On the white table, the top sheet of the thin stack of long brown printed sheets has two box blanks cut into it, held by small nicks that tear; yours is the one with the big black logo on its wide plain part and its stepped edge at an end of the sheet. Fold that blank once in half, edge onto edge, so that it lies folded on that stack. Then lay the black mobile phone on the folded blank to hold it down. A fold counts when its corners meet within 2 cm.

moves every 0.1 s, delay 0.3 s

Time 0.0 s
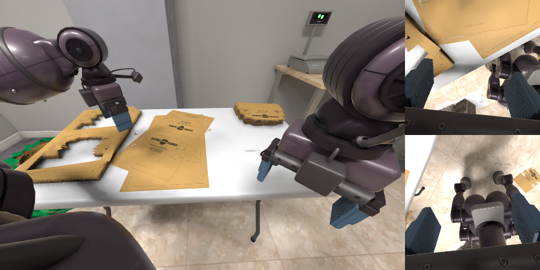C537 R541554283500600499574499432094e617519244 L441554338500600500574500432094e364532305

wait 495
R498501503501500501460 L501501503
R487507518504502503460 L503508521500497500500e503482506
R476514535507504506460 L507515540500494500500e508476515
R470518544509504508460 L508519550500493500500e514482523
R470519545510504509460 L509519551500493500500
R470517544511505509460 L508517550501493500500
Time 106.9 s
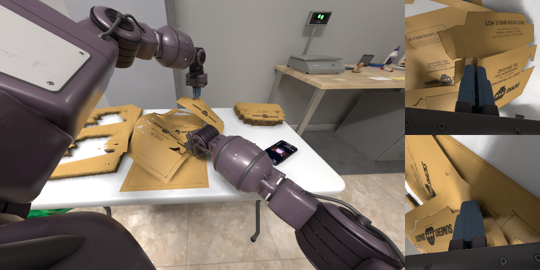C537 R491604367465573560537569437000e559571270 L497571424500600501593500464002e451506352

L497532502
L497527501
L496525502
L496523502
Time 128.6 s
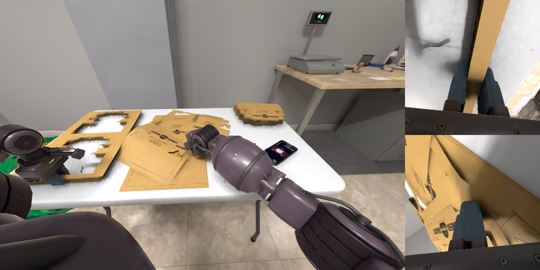C537 R491604367466573560537569437000e559571270 L381604323500600500508500400018e357545240

L500494500
hold
hold
hold
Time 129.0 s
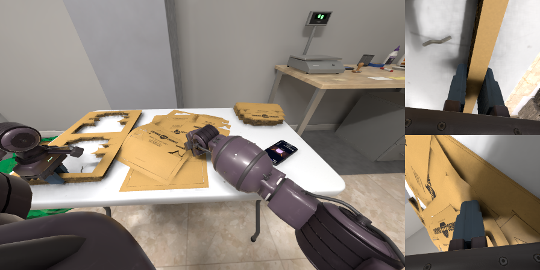C537 R491604367466573560537569437000e559571270 L381602323500600501508501400018e357544240

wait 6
L500503501500500500504
L500506501e501506500
L500508500e501507500
L500507499e501505499
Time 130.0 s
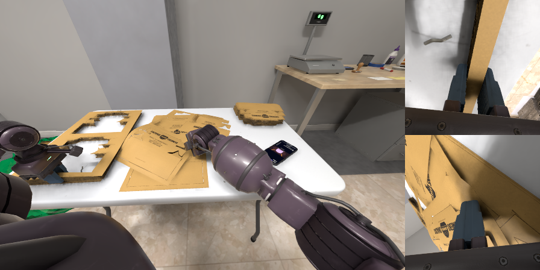C537 R491604367466573560537569437000e559571270 L381601323500600500508500400018e357544240

L499505497
L499502494
L498501491
L498501491
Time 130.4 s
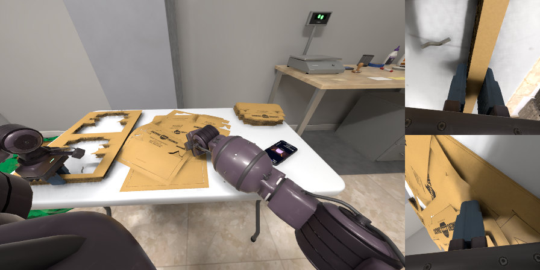C537 R491604367466573560537569437000e559571270 L382604323500600501508501400018e357546240

L498501491
L499501492
hold
L500501499
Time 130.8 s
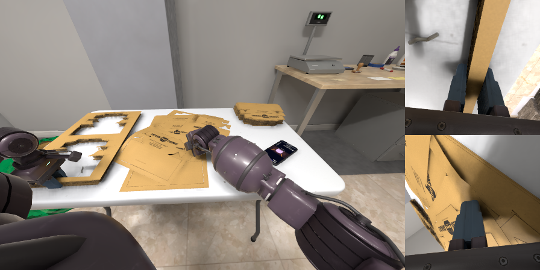C537 R491604367466573560537569437000e559571270 L381604320500600501508501400018e358545236

hold
hold
hold
hold
hold
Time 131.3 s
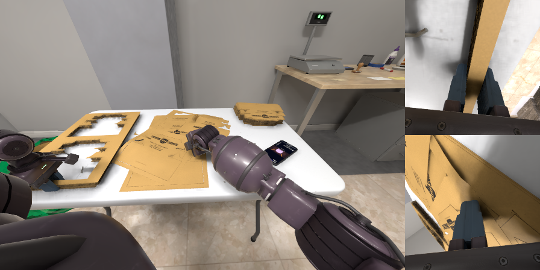C537 R491604367466573560537569437000e559571270 L380604317500600500508500400018e359545234

hold
hold
L500501501500500500527
hold
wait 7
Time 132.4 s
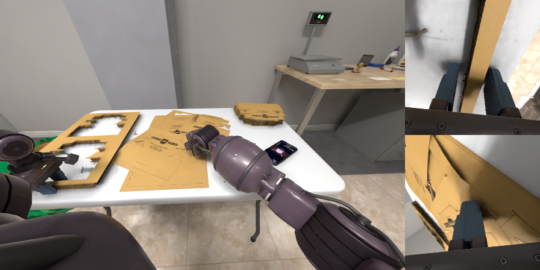C537 R491604367466573560537569437000e559571270 L380604317500600500508500400043e359545234

hold
L500500500
hold
L500498500
L500488501
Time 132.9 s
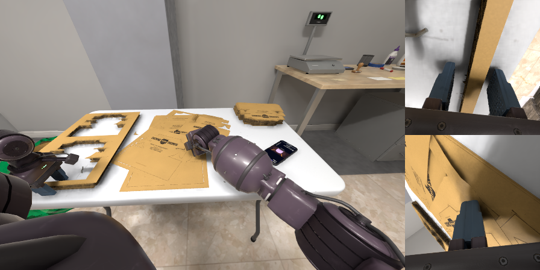C537 R491604367466573560537569437000e559571270 L380604317500600501508500400045e359545234

L500474501
L505467505499499500500
L511467510499498500500e495487513
L518469520500496500500
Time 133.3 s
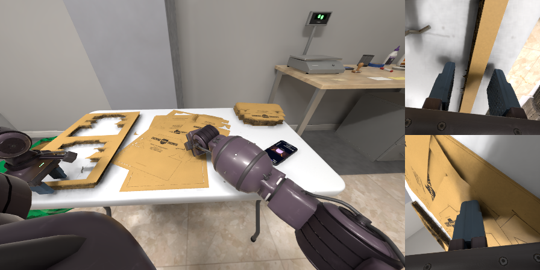C537 R491604367466573560537569437000e559571270 L380602317500600501508501400045e359543234

L526469527500493500483
L531473532500491500500
L533479534500491500500
L536487536500490499500
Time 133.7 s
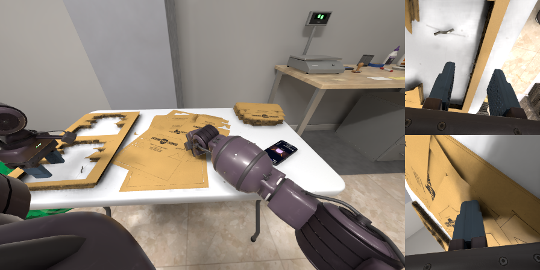C537 R491604367466573560537569437000e559571270 L386586323500600500512500401045e356537239

L538495537500488499500
L538499538500487500500
L539501538500487500500
L539501538500487500500
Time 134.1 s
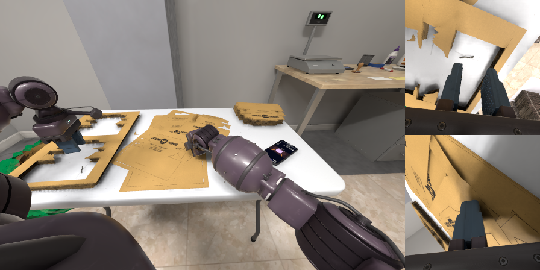C537 R491604367466573560537569437000e559571270 L399578336500600500525500403028e353533261

L539501538500487500500
L539501538500487500500
L540501538500488500500
L540500538501488499500
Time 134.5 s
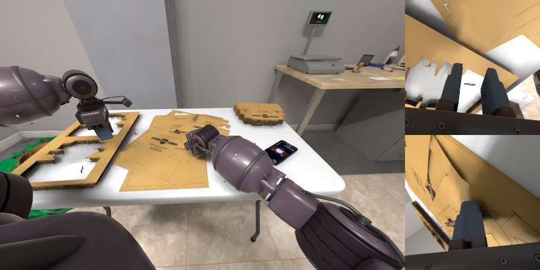C537 R491604367466573560537569437000e559571270 L418577354500600500545500411028e357532287

L539500538501487499500
L538501538500487500500
L539501538500487500500
L539501538500487500500e539475539
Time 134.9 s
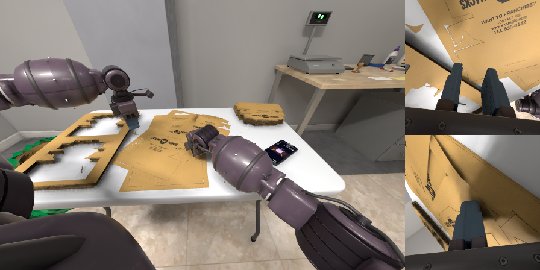C537 R491604367466573560537569437000e559571270 L435577370500600500562500421028e367529311

L539501538501487500500e543471536
L539502538501488500500
L538502537500488499500
L536504535500488499500
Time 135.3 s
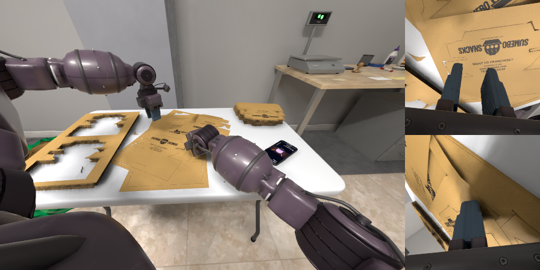C537 R491604367466573560537569437000e559571270 L452577386500600500576500435028e383521329

L535506533501488500500
L533509531501491500500
L530512528500494500500e551494515
L527515525500496500500
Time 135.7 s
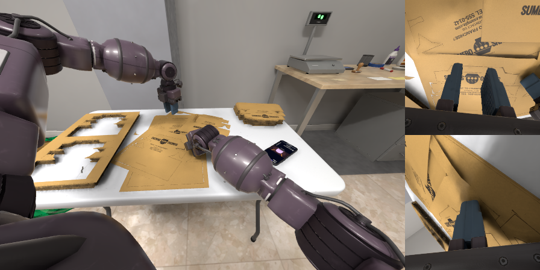C537 R491604367466573560537569437000e559571270 L467578400500600500586500448028e405508343

L526517523500497500500
L526517522500497500500
L525517522501497499500
L525517522501497500500
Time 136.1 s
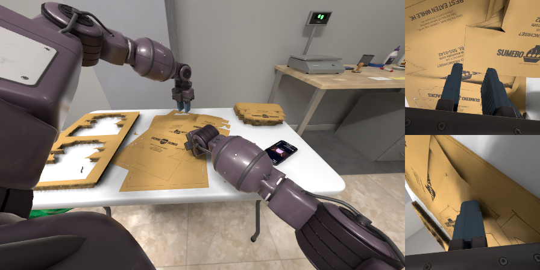C537 R491604367466573560537569437000e559571270 L480582412500600500591500458028e429504350

L524517522500496500500
L517513515
L506507506
R500506500
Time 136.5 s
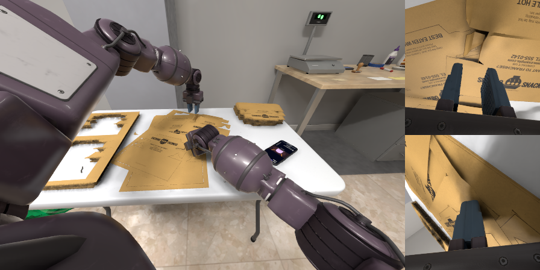C537 R491604367466573560537569437000e559571270 L492588421500600500593500462028e448510353

hold
hold
hold
hold
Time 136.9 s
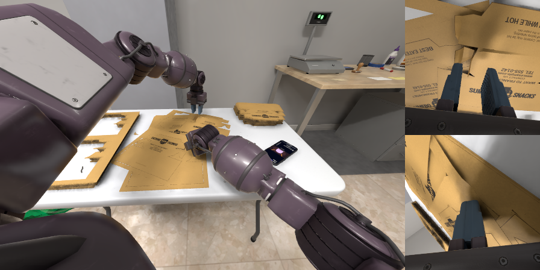C537 R491604367466573560537569437000e559571270 L496591424500600500593500464028e456516354

L498501500
hold
hold
hold
hold
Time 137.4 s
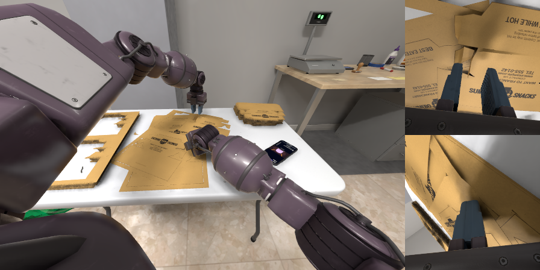C537 R491604367466573560537569437000e559571270 L496591424500600500593500464028e455516354

hold
hold
hold
hold
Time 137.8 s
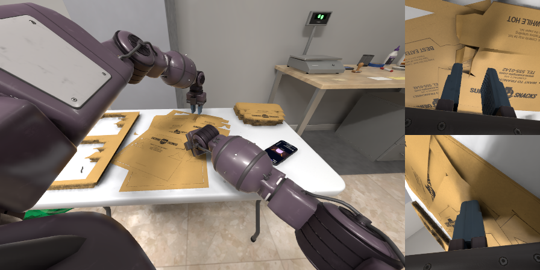C537 R491604367466573560537569437000e559571270 L496591424500600500593500464028e455516354

hold
hold
hold
hold
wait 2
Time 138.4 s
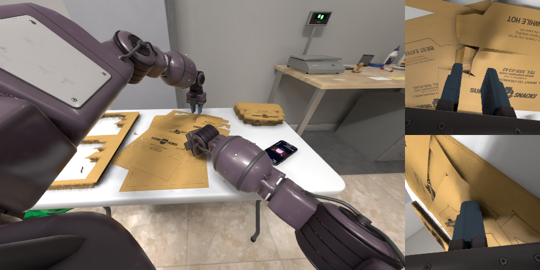C537 R491604367466573560537569437000e559571270 L496591424500600500593500464028e455516354

hold
hold
hold
hold
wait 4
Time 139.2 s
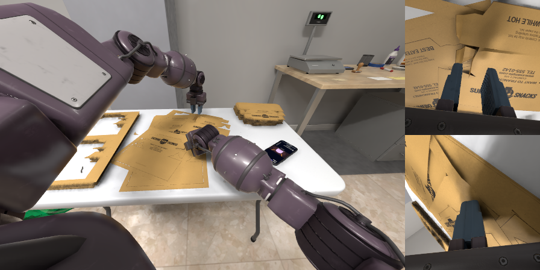C537 R491604367466573560537569437000e559571270 L496591424500600500593500464028e455516354

hold
hold
hold
hold
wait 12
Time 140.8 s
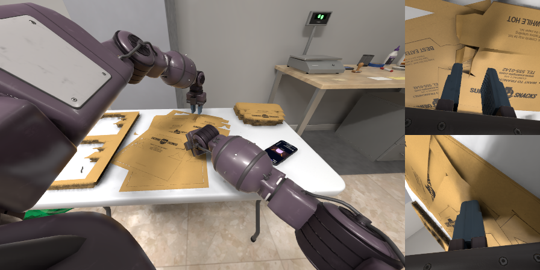C537 R491604367466573560537569437000e559571270 L496591424500600500593500464028e455516354

hold
hold
hold
hold
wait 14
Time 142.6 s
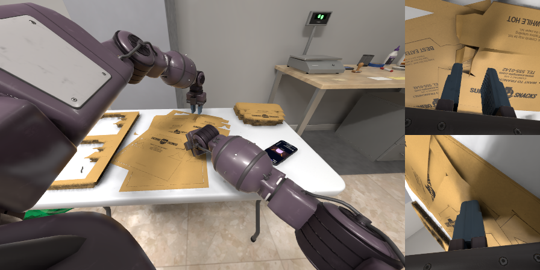C537 R491604367466573560537569437000e559571270 L496591424500600500593500464028e455516354

hold
hold
hold
hold
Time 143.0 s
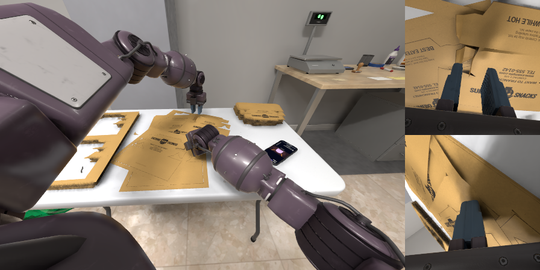C537 R491604367466573560537569437000e559571270 L496591424500600500593500464028e455516354

hold
hold
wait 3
L498505500500500500495
L497510500
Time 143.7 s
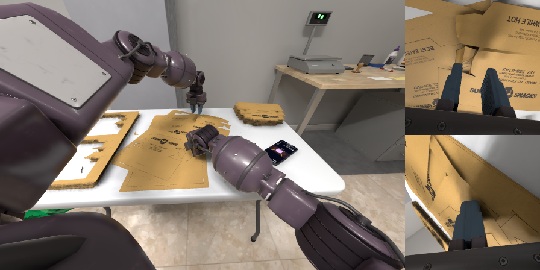C537 R491604367466573560537569437000e559571270 L496591424500600500593500464028e455516354

L498514501
L500516501
L500516501
L500515500
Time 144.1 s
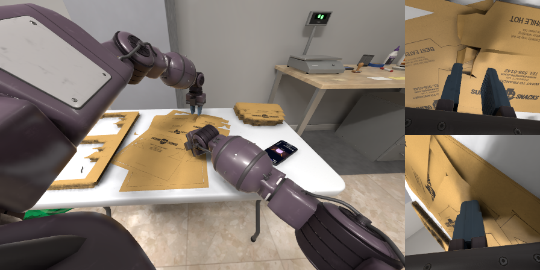C537 R491604367466573560537569437000e559571270 L495593424500600500593500464028e455516354

L500512500
L500509501
L500506501
hold
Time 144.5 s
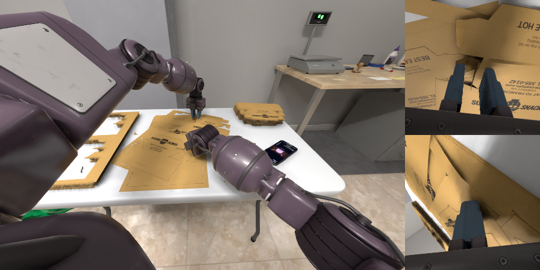C537 R491604367466573560537569437000e559571270 L495600424500600500593500464023e457520354

hold
L500501500500500500490
L500501500500500500490
L500501501500500500490
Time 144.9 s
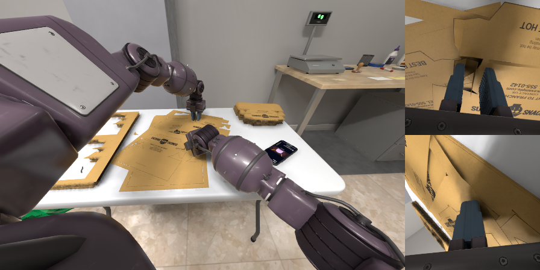C537 R491604367466573560537569437000e559571270 L495602424500600500593500464023e457522354

hold
hold
L500501500500500500497
L500501500500500500487
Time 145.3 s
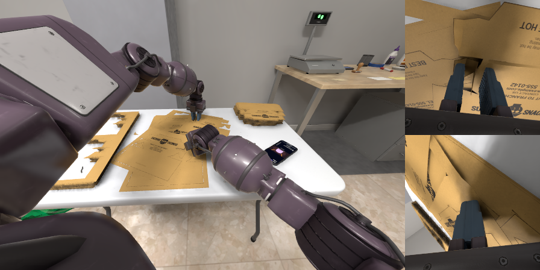C537 R491604367466573560537569437000e559571270 L495602424500600500593500464019e457522354

hold
hold
hold
hold
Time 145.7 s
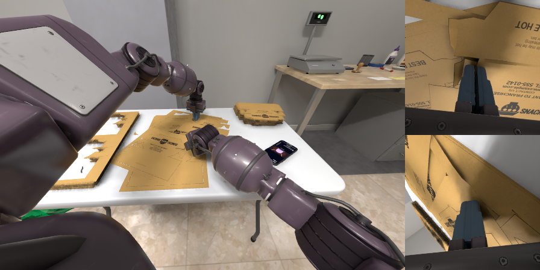C537 R491604367466573560537569437000e559571270 L495602424500600500593500464002e457522354

hold
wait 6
L501501501
hold
hold
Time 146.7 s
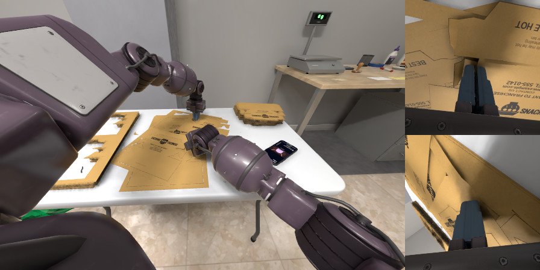C537 R491604367466573560537569437000e559571270 L495602424500600500593500464002e457522354

hold
hold
hold
hold
L499488500
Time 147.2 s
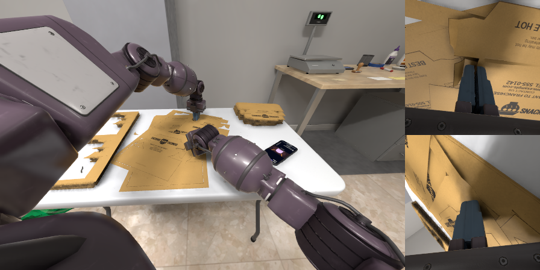C537 R491604367466573560537569437000e559571270 L495602424500600500593500464002e457522354

L497476500
L496470500
L496474499
L498485499
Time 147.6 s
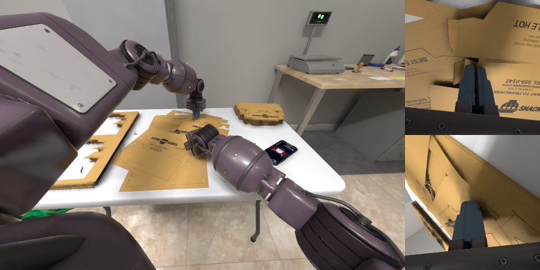C537 R491604367466573560537569437000e559571270 L495598424500600501593500464002e456520354

hold
L500501501
hold
hold
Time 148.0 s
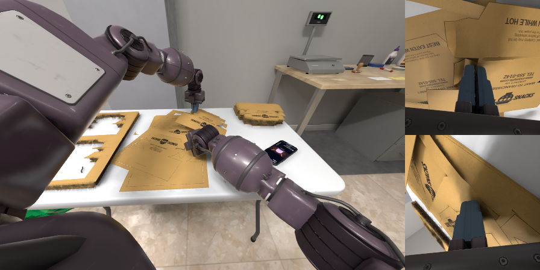C537 R491604367466573560537569437000e559571270 L494589424500600501593500464002e452513354

hold
hold
hold
hold
hold
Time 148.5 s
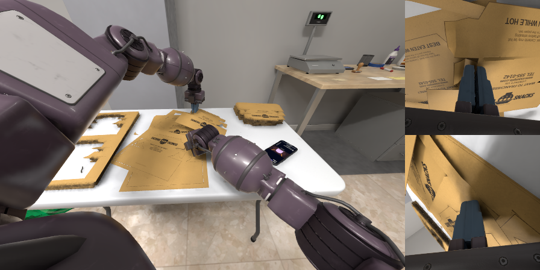C537 R491604367466573560537569437000e559571270 L494589424500600500593500464002e452513353

hold
hold
hold
hold
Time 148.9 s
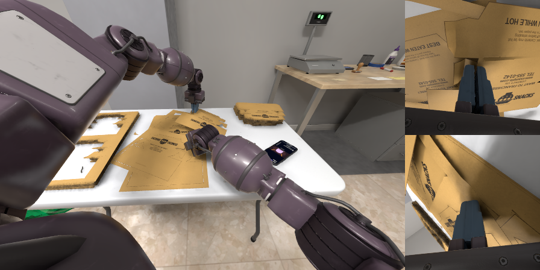C537 R491604367466573560537569437000e559571270 L494589424500600500593500464002e452513353

hold
hold
hold
hold
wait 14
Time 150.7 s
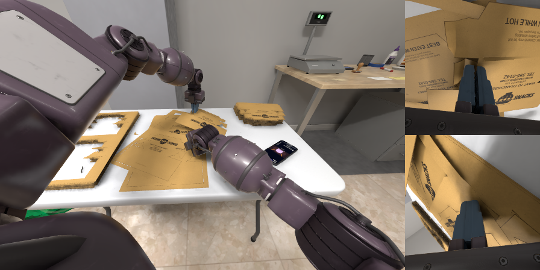C537 R491604367466573560537569437000e559571270 L494589424500600500593500464002e452513353

hold
hold
hold
hold
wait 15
